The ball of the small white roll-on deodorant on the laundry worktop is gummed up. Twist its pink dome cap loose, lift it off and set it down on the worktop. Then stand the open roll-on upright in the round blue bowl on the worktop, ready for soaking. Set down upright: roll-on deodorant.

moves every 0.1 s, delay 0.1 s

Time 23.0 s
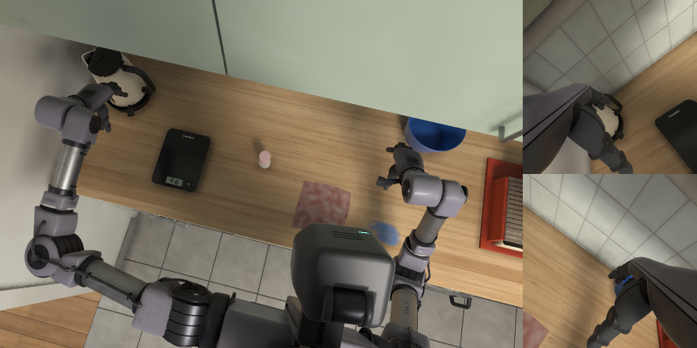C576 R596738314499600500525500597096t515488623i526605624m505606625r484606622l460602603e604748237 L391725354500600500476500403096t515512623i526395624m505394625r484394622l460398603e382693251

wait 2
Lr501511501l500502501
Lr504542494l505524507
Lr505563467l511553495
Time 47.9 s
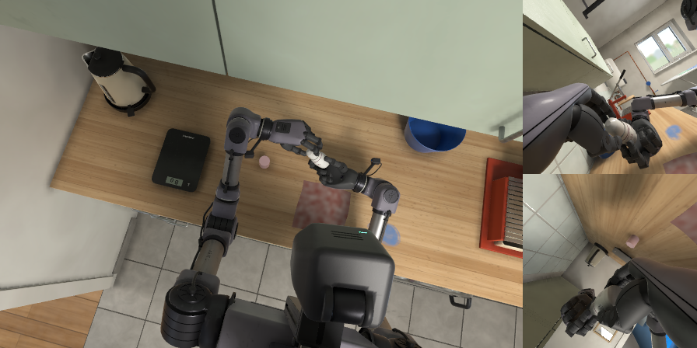C576 R545741322433429523433571523033t515522624i523570626m505570625r488543556l472540551e576763222 L536731325567571477428569506028t515476624i522433626m505432625r489460566l473463559e469751271

Lt500495500m500504500
Lt500500499m500504500
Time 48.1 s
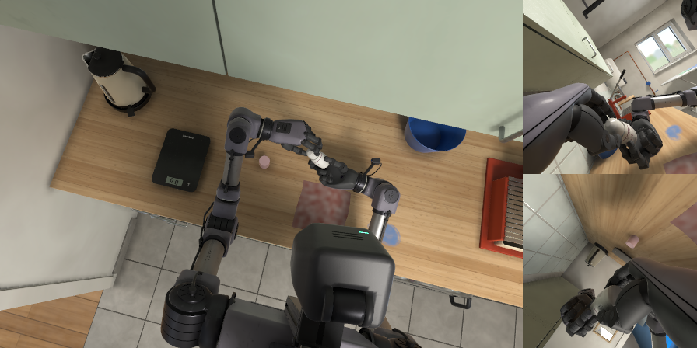C576 R545741322433429523433571523033t515522624i523570626m505570625r488543556l472540551e576763222 L536731325567571477428569506024t515473624i522433625m505435625r489460566l473463559e470751271

Rt503529491i499484495m500486495 Lt501494498i500503499m500502499
Rt501510498i500494499m500495499 Lt502480493i499510497m500508496r500500498l500499499
R500501500t500499500i500501500m500500501 Lt503473490i499513496m500512494r500500497l500500497
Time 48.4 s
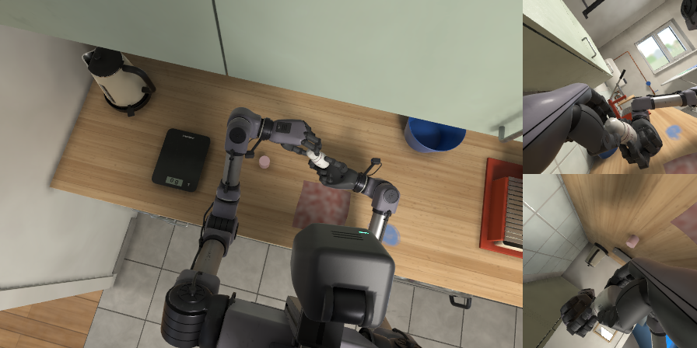C576 R545741322433429523433571523033t515521624i523570625m505570625r488543556l472540551e576763222 L536731325567571477428569506022t515472624i522433625m505436625r489460566l473463559e470751271

R501501500m500501500 Lt503475491r500500497
Ri500501500 Li499514496r500500497l500500498
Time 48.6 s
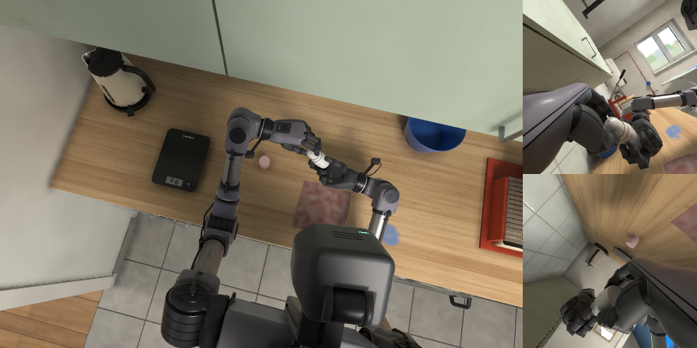C576 R545741322433429523433571523037t515519624i523571626m505571626r488543556l472540551e576763222 L536731325567571477428569506020t515470623i522434625m505437625r489460564l473462557e470751271

Rt500500499m500501499 Lt503475491m500512495r500500497l500500498
R501501499t500498500i500502500m500502500 L499499501t503474491m500513495r500500497l500500498
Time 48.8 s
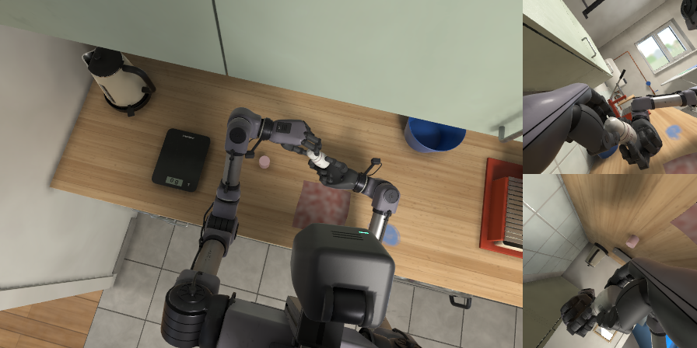C576 R545741322433429523433571523038t515519624i523572626m505572625r488543556l472540551e576763222 L536731325567571477428569506019t515470623i522434625m505437625r489460562l473462556e470751271

R505505498t500494500i501506500m500507500r500499503l500499502 L495495502t503474490m500513494r500500497l500500498
R509510496t500492500i501510499m500510499r500498506l500498505 L491491504t504473490i499515495r500499497l500499498
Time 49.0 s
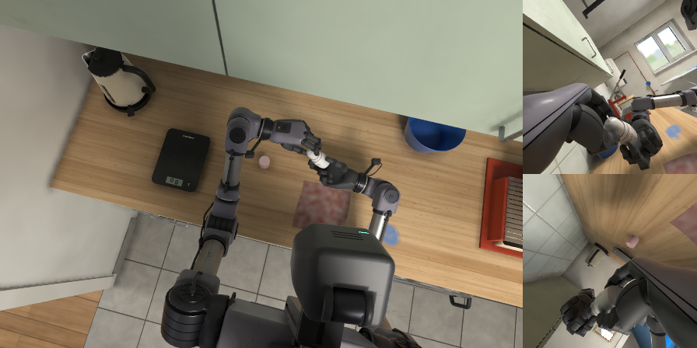C576 R545741321433429523433571523040t515518624i523573626m505573625r488543556l472540551e576763222 L536731325567571477428569506019t515469623i522434625m505437625r489460560l473463555e470751271

R513511492t500492500i501510499m500511499r500497507l501498506 L489491511499496502500t504473489i499516495m500514493l500499498
R514508486t500492500i501510500m500510500r500499506l500499505 L487495519498491506500t504471488i499517495m500515493r500499498l500499498
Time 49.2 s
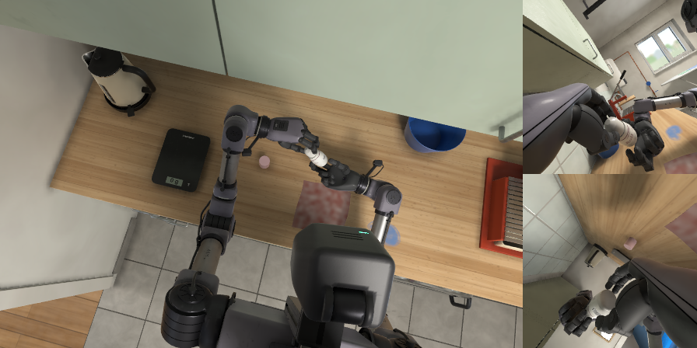C576 R548744320433429523433571523052t515513624i523580625m505580625r488541560l473538554e578763221 L533729326566571478428569506019t515469623i522434625m505437625r488459558l473462553e468751272

R513498477t500491500i501509500m500510500r500500504l500500503 L489501526497486510500t505468486i498519494m500517492r500499498
R511488468t500490500i501510500m500510500l500500502 L490506532497483513500t505467485r500499499l500499499
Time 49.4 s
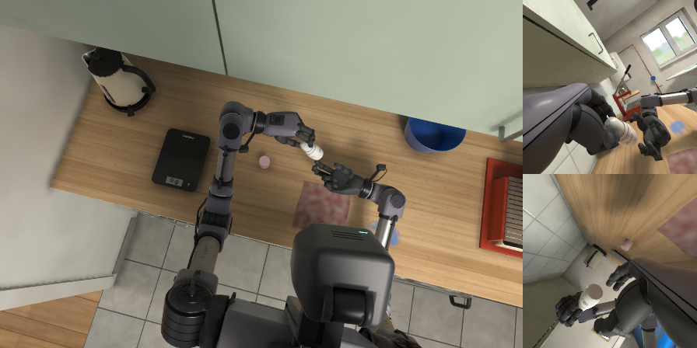C576 R551745317433429523433571523063t515508624i524586625m505587625r489540564l473538558e581764218 L530728331564575482424565498019t515469623i522434625m505437625r488459557l473461552e465749274

R510483463m500506500 L491509535497481515500r500498499
R509481462r500500501l500500501 L492510537497479516500l500499499
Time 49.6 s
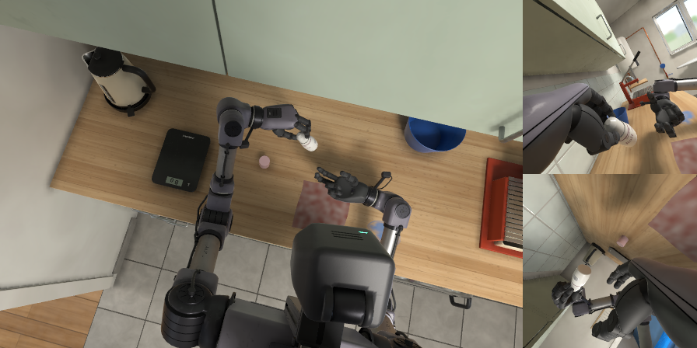C576 R553742309433429524433571523076t515502624i525592625m505593625r489540565l473538559e585765212 L528730339558581488419556486019t515469623i522434625m505437625r488458556l472461552e466748276

R509480462 L492510537497479516500
R510481463 L492509537497480515500
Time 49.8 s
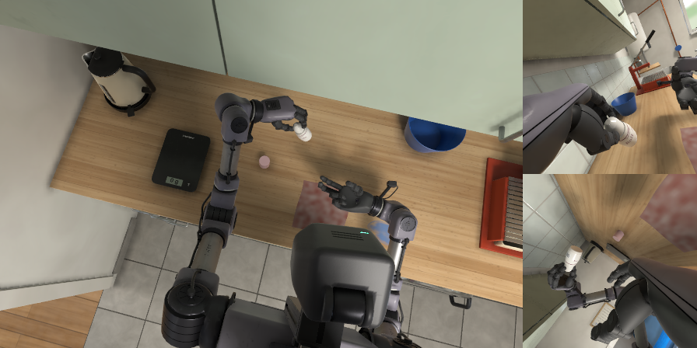C576 R555737301433430524433571523080t515500624i525594625m505594625r489540566l473538559e589765203 L526733347549587494416546471019t515469623i522434625m505437625r488457556l472460551e469746278

R508484469 L492509538497480515500
R506489477 L493510537498480516500
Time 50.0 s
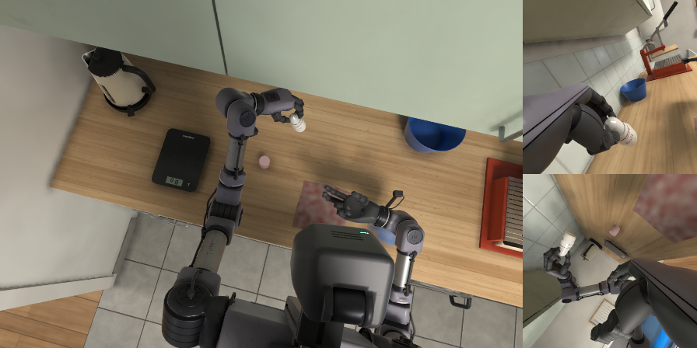C576 R558733293433430524433571523080t515499624i525594625m505594625r489540566l473538559e596764195 L523735356540591498417536457019t515469623i522434625m505437625r488457556l472460551e473743280

R503494488 L492510537498479516500
L493510537497480516500
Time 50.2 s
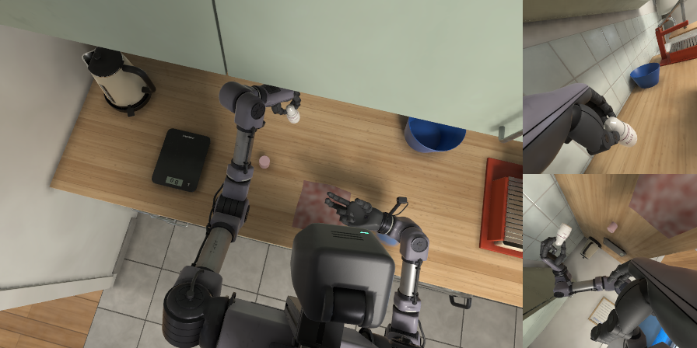C576 R559731288433429524433571523080t515499624i525594625m505594625r489540566l473538559e602762189 L521738364530595501421525445019t515469623i522434625m505437625r488457556l472460551e478739283

R500500500 L492510539497479516500
L493509537498480516500
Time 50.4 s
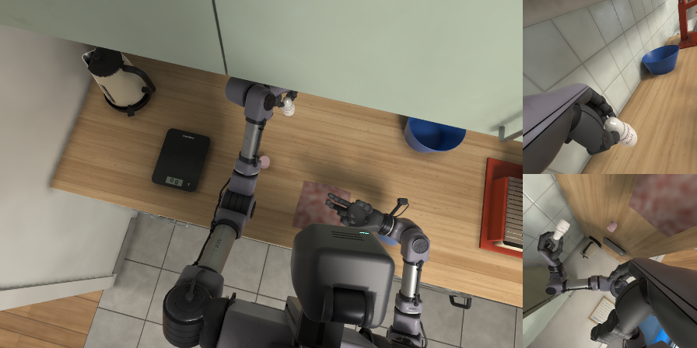C576 R559731288433429523433571523080t515499624i525594625m505594625r489540566l473538559e603761188 L519740372518598501428514432019t515469623i522434625m505437625r488457556l472460551e483735285

L495508530498483514500
L496506523499488510500
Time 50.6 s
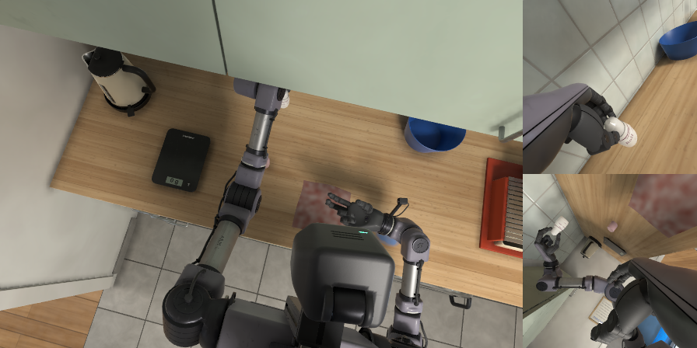C576 R559731288433429523433571523080t515499624i525594625m505594625r489540566l473538559e603761188 L516742380507600500437505422019t515469623i522434625m505437625r488457556l472460551e487729289

L498503513500493506500
hold
